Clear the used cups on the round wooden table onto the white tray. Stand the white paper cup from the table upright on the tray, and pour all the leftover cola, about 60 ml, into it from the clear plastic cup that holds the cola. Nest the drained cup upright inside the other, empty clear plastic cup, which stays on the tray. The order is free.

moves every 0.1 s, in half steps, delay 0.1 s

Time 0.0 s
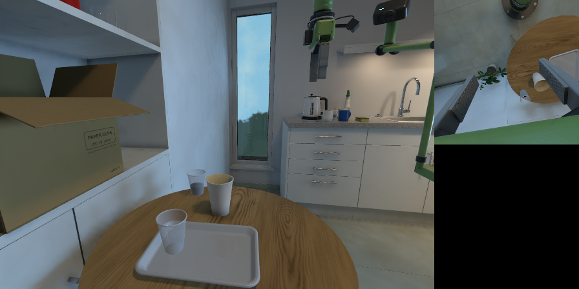C512 R577484412500600500477500403104

hold
R490506499500502500500
R477516498499504499500
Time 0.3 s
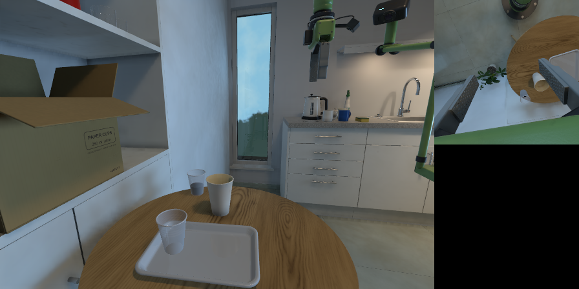C512 R577484412500600500476500403104

R463528496496512499500
R453536495493522499500
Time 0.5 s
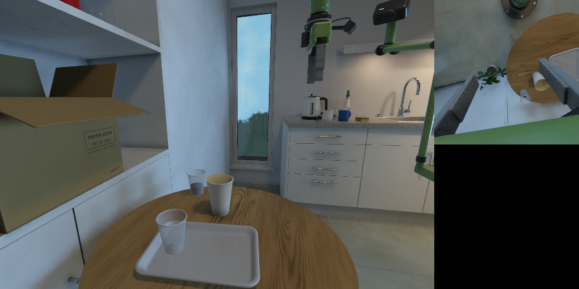C512 R573487412501600499473499404104

R449538494491532498500
R450534492489536498500
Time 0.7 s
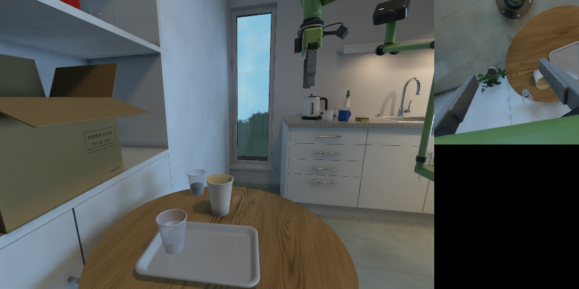C512 R568491411501600496463496407104

R453532492489540498500
R454532494489540498500
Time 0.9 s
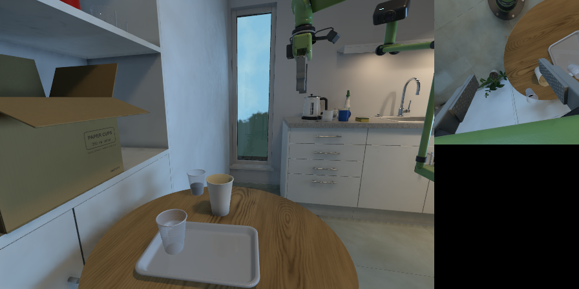C512 R563494410501600491451493413104

R454534494489540498500
R456534492489538498500
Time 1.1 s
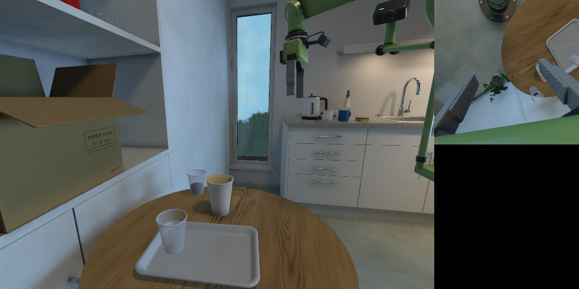C512 R559498410501599487439490422104

R456534492489538498500
R454532491489538498500
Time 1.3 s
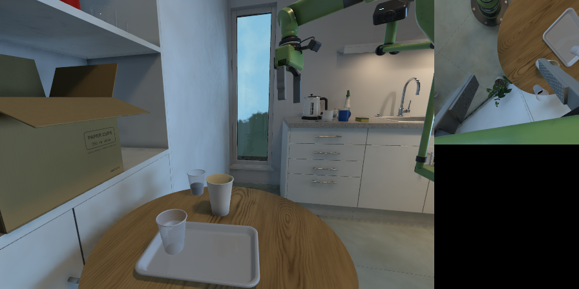C512 R554501409500599483429488431104

R453532492489540498500
R453534492487540496500
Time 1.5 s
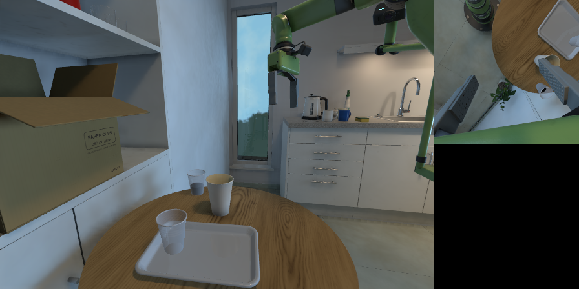C512 R549504408499598479420487442104

R453538492487540496500
R451536491489538498500
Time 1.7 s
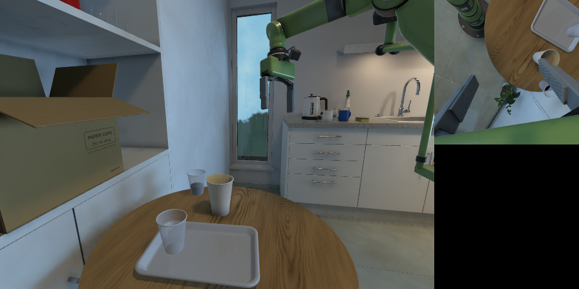C512 R544509407497597474411485458104

R453536492489538498500
R454534494489538498500
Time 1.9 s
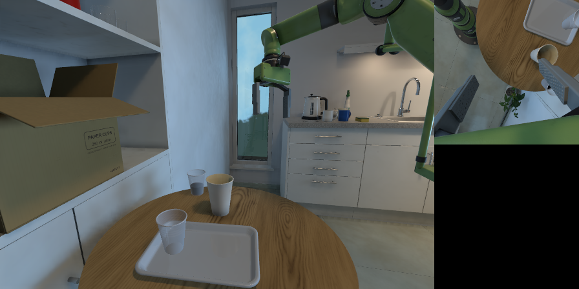C512 R540512406494596472407485467104

R457536493490540496500
R456536492490540496500
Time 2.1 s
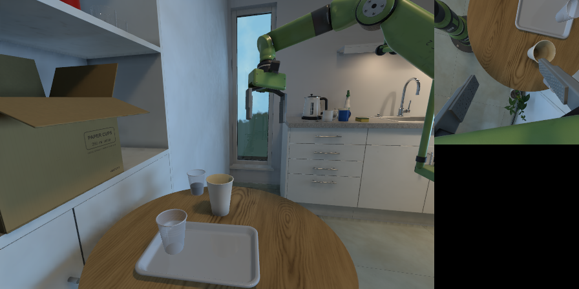C512 R535515406492595469403485481104

R456536492489538498500
R454536494489538498500
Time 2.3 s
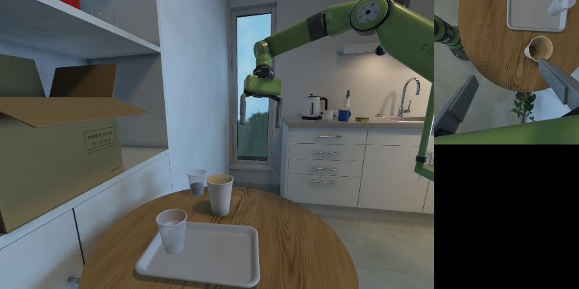C512 R531519405489594467401486495104

R456534495489538498500
R457534493489540498500
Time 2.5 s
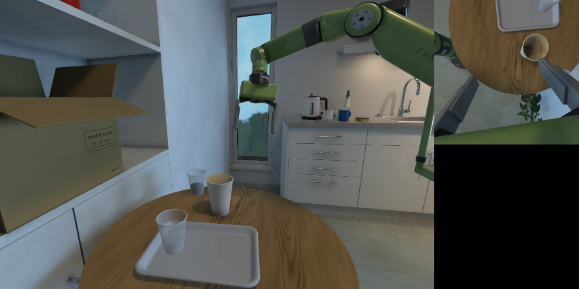C512 R525524404484592464402488513104

R457536493489540498500
R456538492489540498500
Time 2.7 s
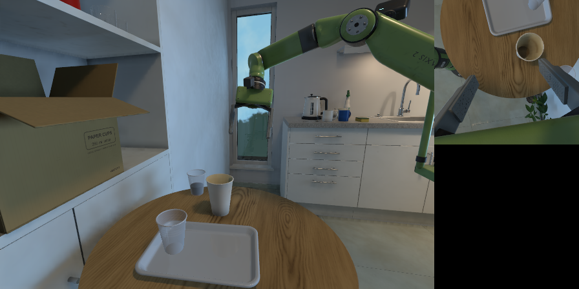C512 R522526403481591463403489524104

R453538492489538498500
R454538491489538498500
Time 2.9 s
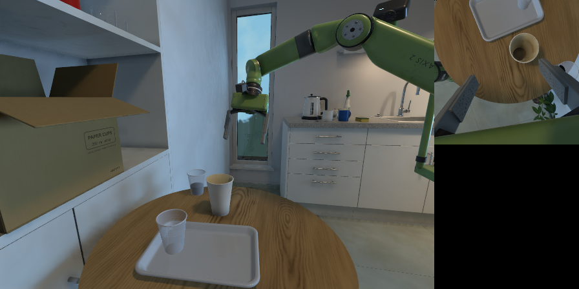C512 R517530402477590462407492537104

R456540492489540498500
R460542493489540498500
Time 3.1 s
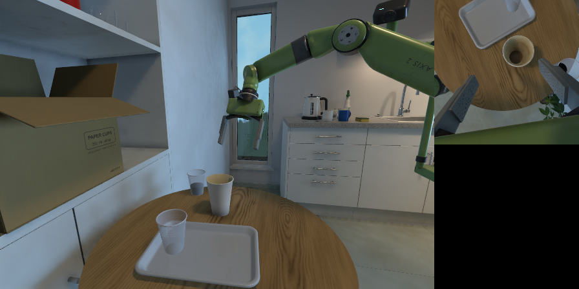C512 R512535401472588462415495553104

R463544490491536498500
R464546486491530498500
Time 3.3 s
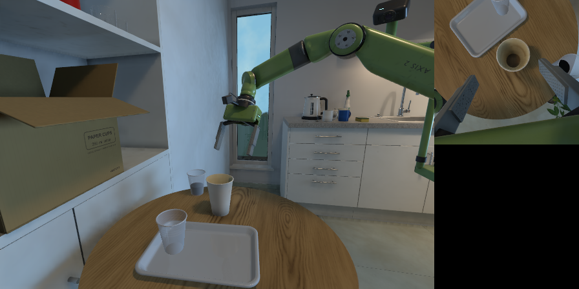C512 R509539401469587463421497561104

R467544486494520497500
R474538490497512500500
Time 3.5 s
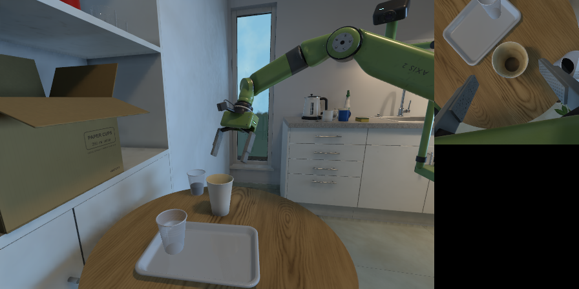C512 R506543399467587463426500567104

R484526494
R494512495500502500500
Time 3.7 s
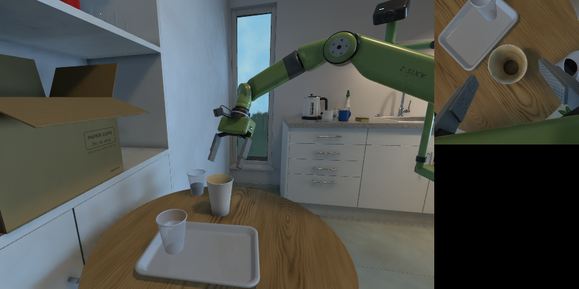C512 R504546398466587464427500569104

R499502499
hold
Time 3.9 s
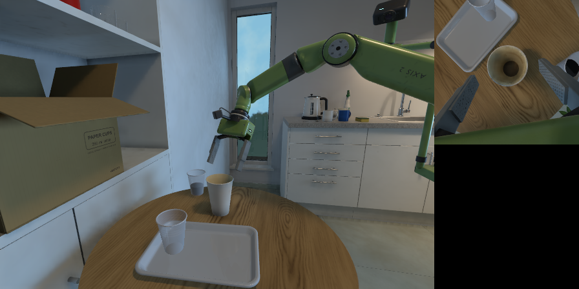C512 R503547398466587464427500569104

hold
R496514496
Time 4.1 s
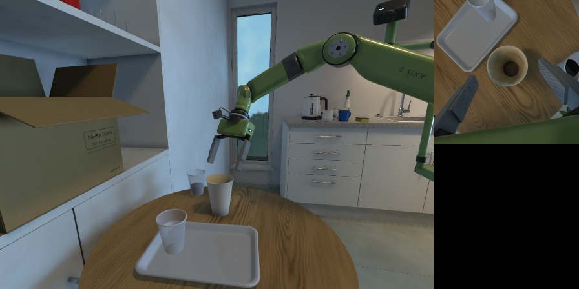C512 R503547398466587464427500569104

R488530489
R482546481
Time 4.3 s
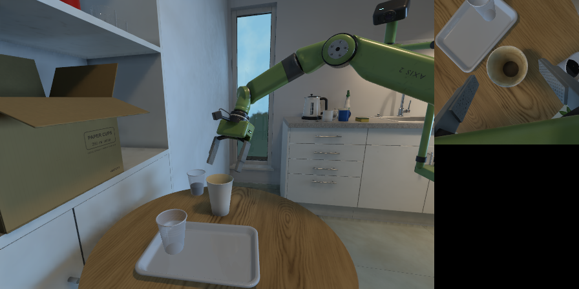C512 R502551397466587464427500569104

R479554478
R482550481
